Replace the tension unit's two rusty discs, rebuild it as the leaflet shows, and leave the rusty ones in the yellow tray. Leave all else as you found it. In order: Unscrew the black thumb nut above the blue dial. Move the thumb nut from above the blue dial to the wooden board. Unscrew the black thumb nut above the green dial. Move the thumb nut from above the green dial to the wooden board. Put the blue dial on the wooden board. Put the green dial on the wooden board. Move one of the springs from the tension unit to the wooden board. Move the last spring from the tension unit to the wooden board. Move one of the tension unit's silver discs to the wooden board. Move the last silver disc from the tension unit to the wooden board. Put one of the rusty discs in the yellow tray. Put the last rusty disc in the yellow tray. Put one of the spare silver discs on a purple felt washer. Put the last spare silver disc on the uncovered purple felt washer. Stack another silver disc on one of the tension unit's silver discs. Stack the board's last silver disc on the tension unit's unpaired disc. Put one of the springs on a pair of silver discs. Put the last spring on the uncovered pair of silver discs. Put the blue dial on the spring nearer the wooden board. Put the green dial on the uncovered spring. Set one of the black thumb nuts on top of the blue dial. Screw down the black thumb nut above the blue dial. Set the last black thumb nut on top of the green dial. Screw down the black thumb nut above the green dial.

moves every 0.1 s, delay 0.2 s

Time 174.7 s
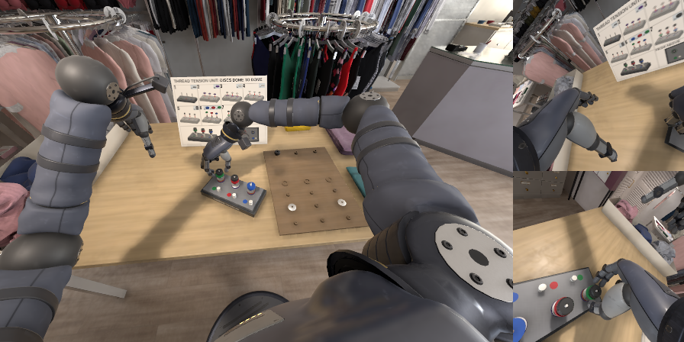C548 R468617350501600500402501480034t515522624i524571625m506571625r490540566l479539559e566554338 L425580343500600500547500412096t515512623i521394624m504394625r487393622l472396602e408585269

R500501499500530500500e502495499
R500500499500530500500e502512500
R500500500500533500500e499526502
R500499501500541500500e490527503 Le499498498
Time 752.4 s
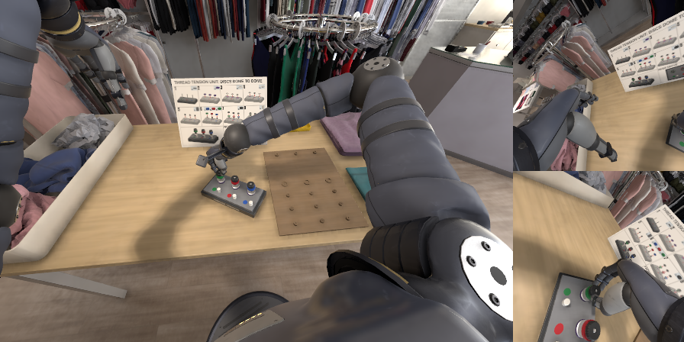C548 R468618349499600500433500574013t514534623i523562625m506562624r490543556l478542551e561539337 L425546343500600500547500412096t515512623i521394624m504394625r487393622l472396602e405553274

R499500499500530500500l501499502
R499500499500530499500t502499500i500500501m500501500r500499502
R499500499500529499500t502498501i500501501r500499504l501499503
R499500499500529500500r500499505l500499504e472501499
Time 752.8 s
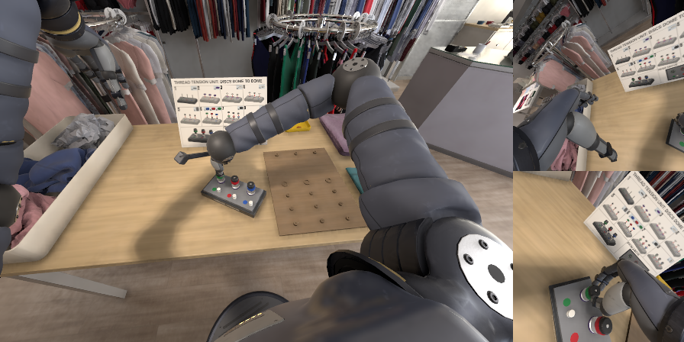C548 R468618349499600500473500596014t513533624i524562625m506562625r490542557l479541553e551539338 L425546343500600500547500412096t515512623i521394624m504394625r487393622l472396602e405553274

R500501500500530500500r500499504l500499504e472501498
R500501500500530499500r500499503
R500500499500528499500t500502499i500498499
R500500499500526500500l500500501
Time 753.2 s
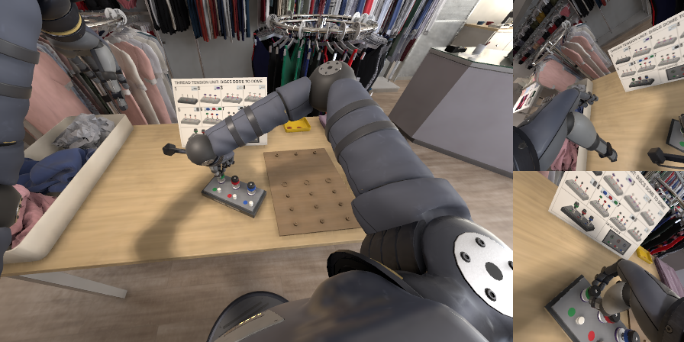C548 R468619349499600500518500598018t515530625i524563626m506563625r490541563l479539557e539540338 L425546343500600500547500412096t515512623i521394624m504394625r487393622l472396602e406553274

R499499500500522500500r500500501
R499499500500516499500t502501500i499500500
R499500500500510500500t502505500i500498500m500498500e491500498
Rr500501498l500500498
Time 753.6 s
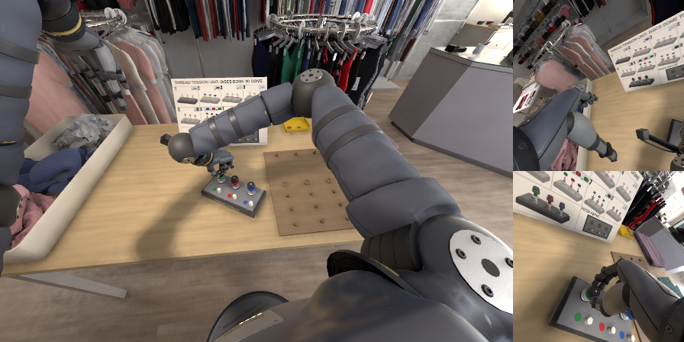C548 R468619349500600500552500585017t513531624i524562625m506563625r490540564l479539558e531543337 L425546343500600500547500412096t515512623i521394624m504394625r487393622l472396602e405553274

R500500500500501500500t502505499i500497499
Rt502504499r500500497
Rt502503499i499498499
Rt502502500r499500500
Ri500499500m500499500
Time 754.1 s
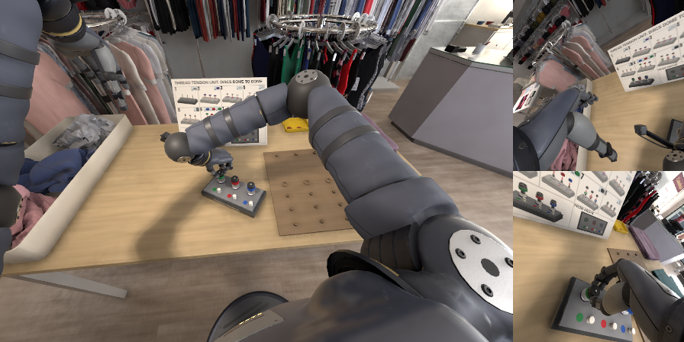C548 R468619349500600500558500582017t513531624i524562625m506563625r490541562l479539556e528544336 L425546343500600500547500412096t515512623i521394624m504394625r487393622l472396602e405554274

Rr500500502l500500501
hold
Rl500500501
R499500501500502500500r500500501l500500501
R499500501500508500500
R500500500500512500500t502502499
R499500500500513500500
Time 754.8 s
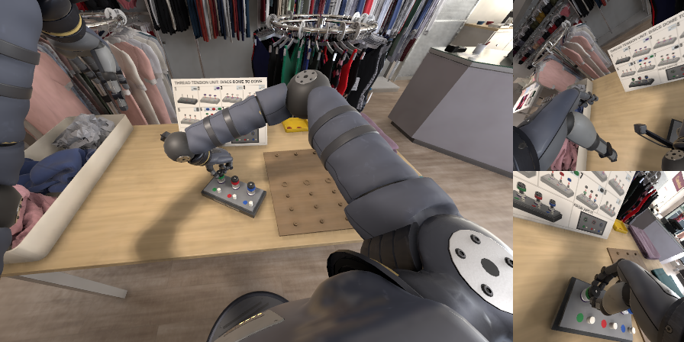C548 R468619349500600500560500580017t513530625i524562625m506563625r490541564l479539558e528544336 L425546343500600500547500412096t515512623i521394624m504394625r487393622l472396602e405554274

R499500500500511500500
hold
hold
Rr500500501
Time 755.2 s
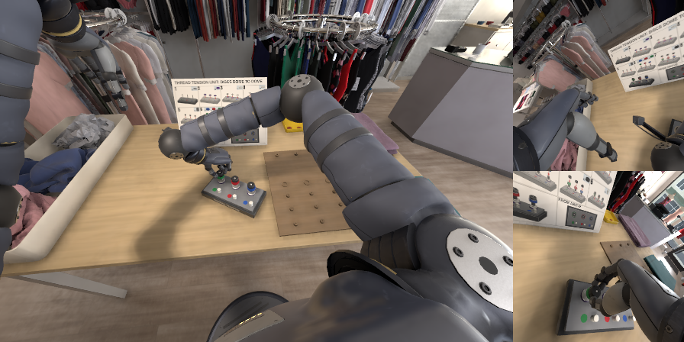C548 R468619349500600500572500569018t514530624i524562625m506563626r490541564l479539558e525546336 L425546343500600500547500412096t515512623i521394624m504394625r487393622l472396602e405554274

Rl500500501
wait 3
Rt501502500
Rt500501500i499500500m500499500
Rt500499500i500501500m500501500
Rt500498500i500502500m500502500
Rt500497500i500503500m500503500
Rt500496500i500504500m500504500
Ri500504500
Rt501499500
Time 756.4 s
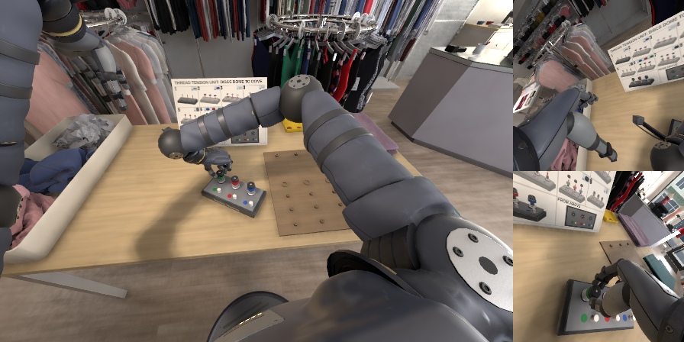C548 R468619349500600500572500569023t514527625i524565625m506566626r490541565l479539559e525546336 L425546343500600500547500412096t515512623i521394624m504394625r487393622l472396602e405554274

Rt501499500i500502500m500501500r500500501l500500501
Rt501496500i500504500m500504500
hold
hold
hold
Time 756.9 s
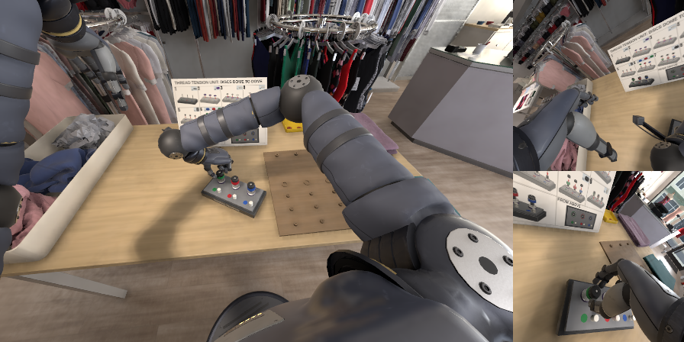C548 R468619349500600500572500569030t514524625i524570625m506570626r490541566l478539559e525546336 L425546343500600500547500412096t515512623i521394624m504394625r487393622l472396602e405554274

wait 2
R500498500
R500495500
R500492500
R500489501t500499500i500502500m500501500
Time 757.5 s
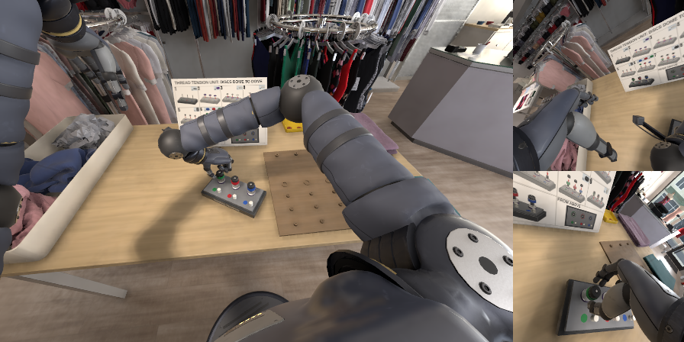C548 R468618349500600500572500569036t515521625i524572625m506572626r490541566l478539560e525546335 L425546343500600500547500412096t515512623i521394624m504394625r487393622l472396602e405554274

R500487501500499500500t500498500m500502500
R500485500500497500500
R503480501500494500500t501496500i500504500m500504500e507480497
R506476502500491500500t501498500i500501500m500501500e511471496
